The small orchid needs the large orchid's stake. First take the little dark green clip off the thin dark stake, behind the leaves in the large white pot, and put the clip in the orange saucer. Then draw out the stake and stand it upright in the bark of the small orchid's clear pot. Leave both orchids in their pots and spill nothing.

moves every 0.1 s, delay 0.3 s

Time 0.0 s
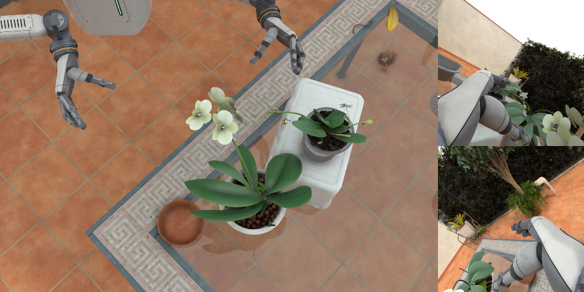C569 R430729366582527449445510417096t515488623i521606624m504606625r487607622l472604602e341702400 L539745403468516407412531536096t515512623i521394624m504394625r487393622l472396602e487773496

hold
Lm500502500
Li498500500m500519499r500511501l500502501
Li496500500m500544485r500542494l502524507
Li495500500m501554462r502563467l506554496
Lm502539457r503549448l507560468
Li498500500m502516471l505536455
Lm501503489l501509466
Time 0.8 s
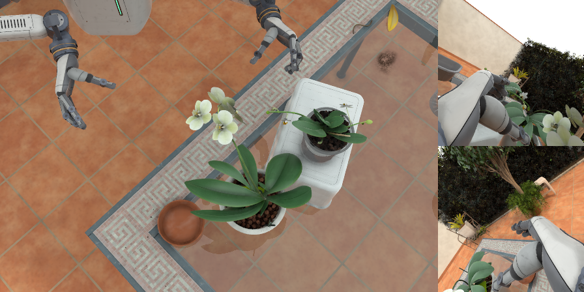C569 R430729366582527449445510417096t515488623i521606624m504606625r487607622l472604602e341702400 L539745403468516407412531536085t515512623i518395624m504430616r487425619l473413608e487773496

Lm500501494r500500496l500499485
Lt500499500i500501500m500500495r500499495
L501497492500500499500t500488501i500511501l500499497
L502492480499500497500t500485501i500513501
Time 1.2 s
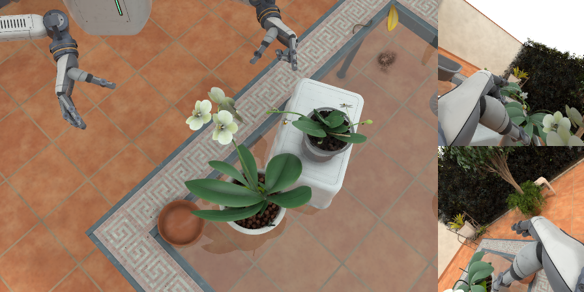C569 R430729366582527449445510417096t515488623i521606624m504606625r487607622l472604602e341702400 L539745403468516407412531536072t515512623i515395624m506456579r490461570l479462563e487773496

L503486467499500496500t500486501i500515501
L505481456499500494500t500487500i500514500
L506479450499500493500t500487500i500513500
L506478449498499493500t500487500i500512500
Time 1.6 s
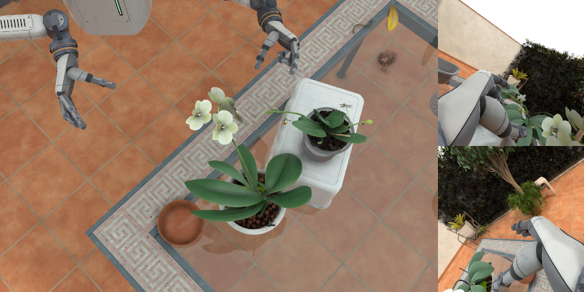C569 R430729366582527449445510417096t515488623i521606624m504606625r487607622l472604602e341702400 L540742398468516407413534536053t515499624i515407625m506456574r490460566l478461559e490773495

L506478449498499493500t500489500i500512500
L506478449499499493500t500491500i500505500
L506478449499499493500t500498500i500505500
L507478449498499493500t500497500
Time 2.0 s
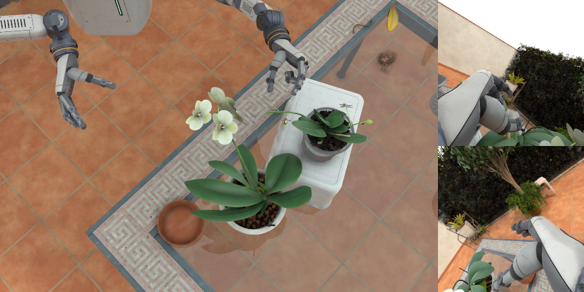C569 R430729366582527449445510417096t515488623i521606624m504606625r487607622l472604602e341702400 L543733376470518406417543535029t515484625i515424625m506456574r490460566l478461559e508768485

L507478449498499493500t500497499i500505499
L506478448499499493500t501484496i502515496m500500498r500500498l501500498
L506479451499499493500t500495499i500505499m500500499r500500499l501500500
L506480454498499493500t501490498i501509498m500500498r500500498l500500498
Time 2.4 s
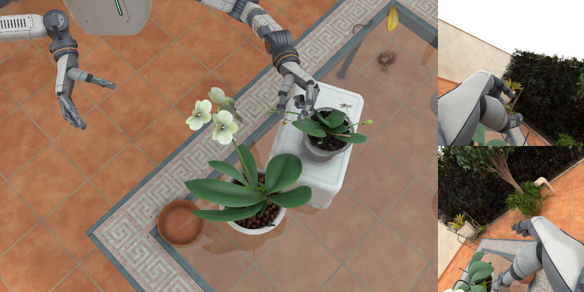C569 R430729366582527449445510417096t515488623i521606624m504606625r487607622l472604602e341702400 L546723351472519406423553534018t515477624i516431625m506456574r490460566l478460559e522761460

L506484456499499494500t499508502i498491502m500500502r500500501l500500501
L505491459503500496500m500500502
L505497461505500498500t499508502e498477465
L505505464508501499500e493483465
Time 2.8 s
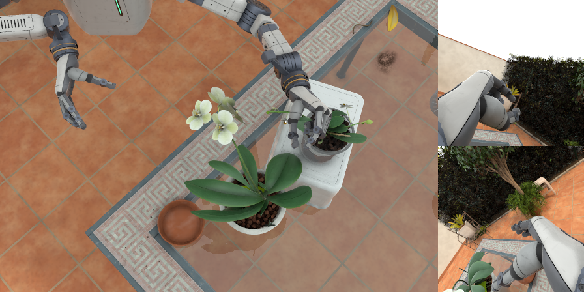C569 R430729366582527449445510417096t515488623i521606624m504606625r487607622l472604602e341702400 L549716333474520406428561533004t516467622i517441623m506457572r490460564l479460558e527752447

L501518466513503502500
L499528473517503504500
L496533478518503505500
L495534483518502505500
